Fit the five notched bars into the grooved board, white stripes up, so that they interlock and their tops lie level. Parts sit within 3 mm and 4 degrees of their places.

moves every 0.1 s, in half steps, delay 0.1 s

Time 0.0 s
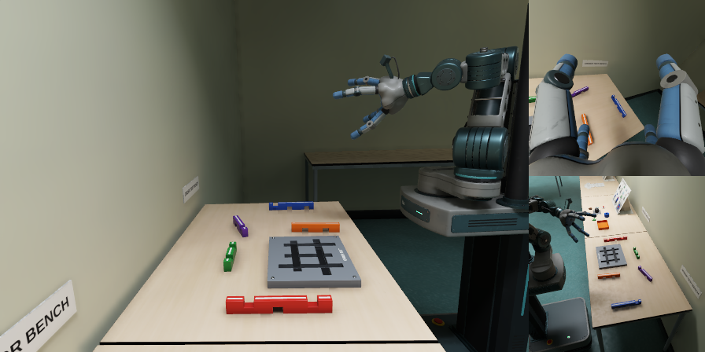C511 R572500505426529561567541562160t500407658i593500658m500593658r407500658e671473494

hold
B502500505
B508500517
B516500534
B523501549
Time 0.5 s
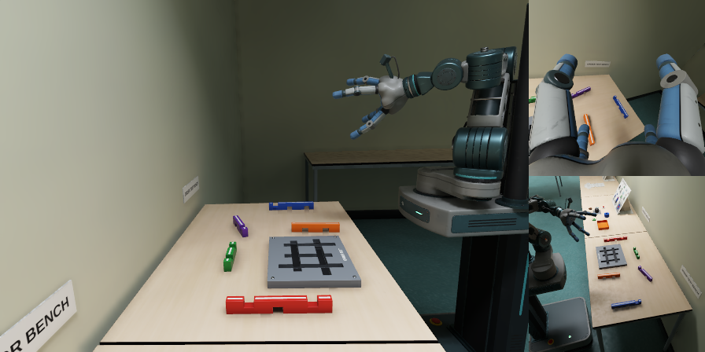C511 R570499502424529558565541564160t500407658i593500658m500593658r407500658e670473494

R498500498 B529502561
B532502566
B533502566
B531502564
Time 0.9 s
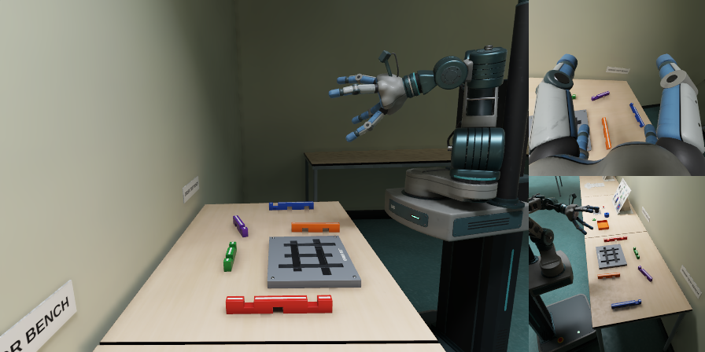C511 R560499483415529543552541575160t500407658i593500658m500593658r407500658e661473494

B528502558
B523501546
B516501531
B508500515
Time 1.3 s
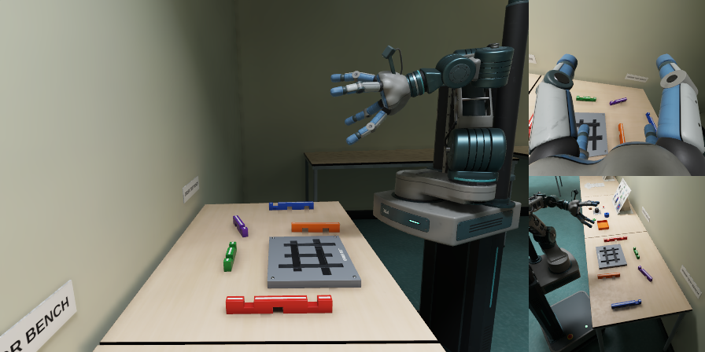C511 R554500466409529529539540583160t500407658i593500658m500593658r407500658e651473493

R502500504
hold
hold
hold
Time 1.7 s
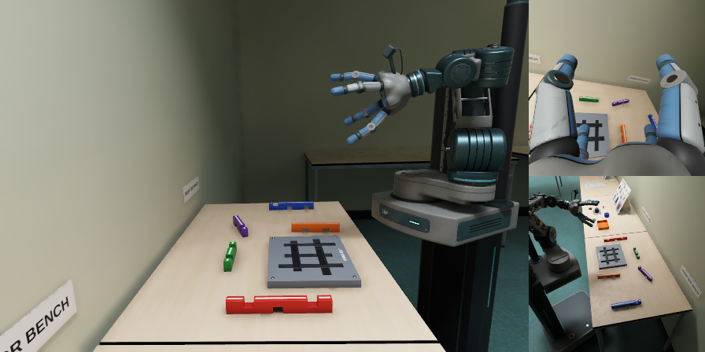C511 R554500465408529528538541583160t500407658i593500658m500593658r407500658e650473493

R482500500502498496500t500502500i498500500m500498500r502500500e509502491
R460502501505496491500t500512500i488500500m500488500r512500500e517506478
R436508501503492476500
R421514501500488464500t500511499i489500499m500489499r511500499
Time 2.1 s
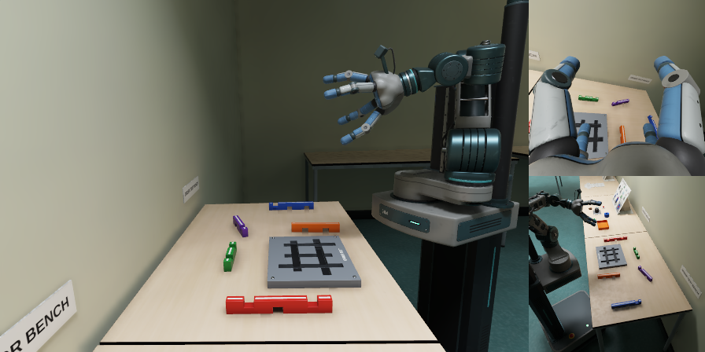C511 R548500465410533527539536585153t500414658i586500658m500586658r414500658e652474490

R417516501495482453500t500511499i490500499m500490499r510500499e464522460
R419520501492476447500t500512500i489500500m500489500r511500500e435516467
R421524503490472447500t500513500i488500500m500488500r512500500e414504474
R423530503488470446500t500513500i488500500m500488500r512500500
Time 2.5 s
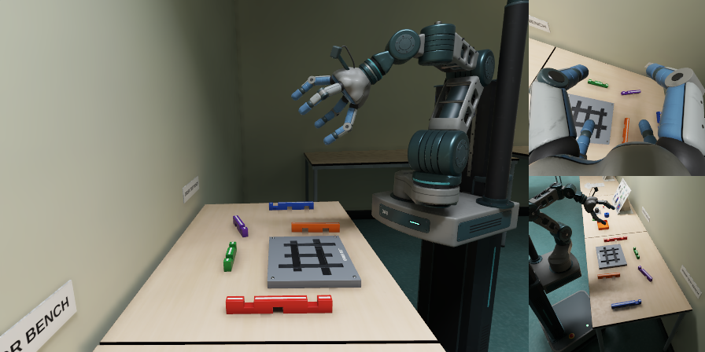C511 R531505464424563514538526589125t500429657i573500657m500573657r427500657e644477481

R423538503488466446500t500512500i488500500m500488500r512500500e382480507
R421546507489462451500t500512500i488500500m500488500r512500500e370470528
R418562509496458461500t500512500i488500500m500488500r512500500e373464540
R415578507504454478500t500512500i488500500m500488500r512500500
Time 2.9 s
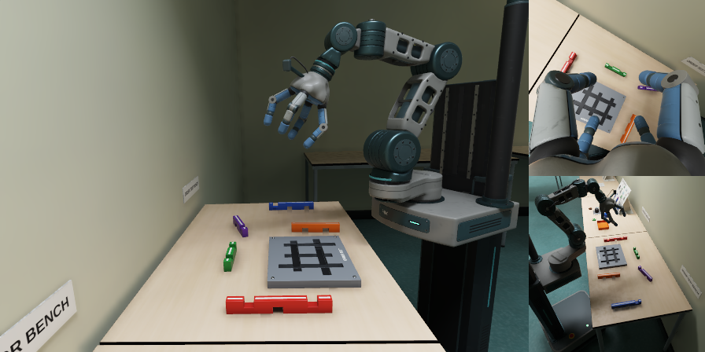C511 R517513464448585497527520594099t500443657i561500658m500561658r439500658e620472481

R413590500511452493500t500512500i488500500m500488500r512500500
R418596499516452504500t500512500i488500500m500488500r512500500
R424602499519452506500t500511500i488500500m500488500r512500500
R428606500522454504500t500505500i488500500m500488500r512500500
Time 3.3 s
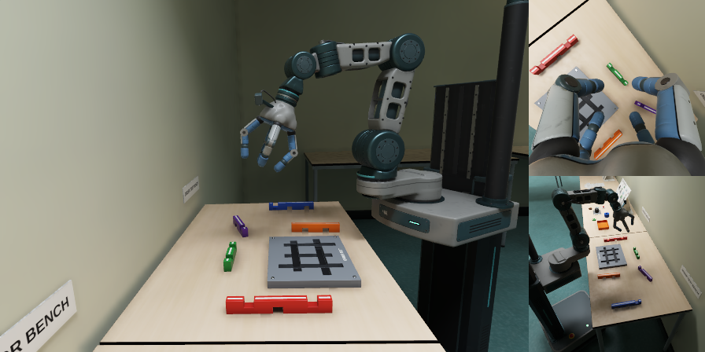C511 R497534464459591489491508599066t500460657i545500658m500545658r455500658e597465484

R434610499523454493500t500504500i495500500m500495500r505500500
R438612499525454479500i495500500m500495500r505500500
R444616500522456468500t500505499i495500498m500495498r505500498
R448618498518458462500t500501500i497500500m500497500r503500500
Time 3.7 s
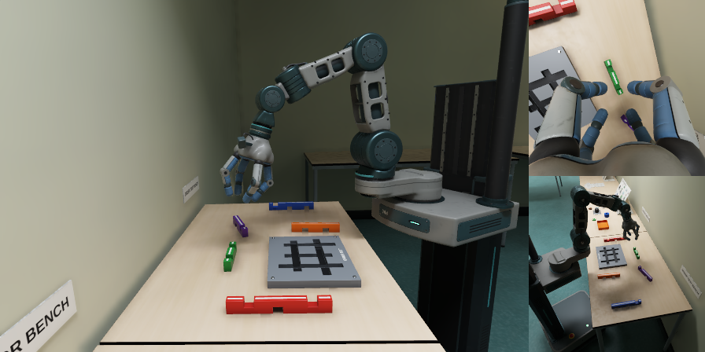C511 R484557464472596493458494591052t500466657i536500658m500536658r464500658e571464482

R458610499514464465500t500499500i499500500m500499500r501500500
R470596499511472473500
R482574500506480483500
R486556498503486490500
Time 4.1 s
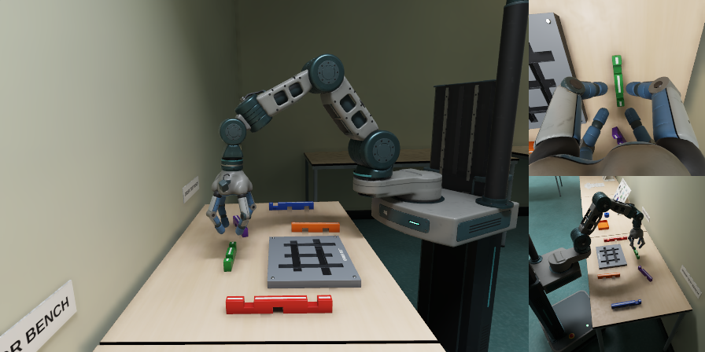C511 R476579464497600499437499578050t500466657i534500657m500534657r466500657e542477478

R490538501500490496500
R496524500
R498512500500498500500
R498506500
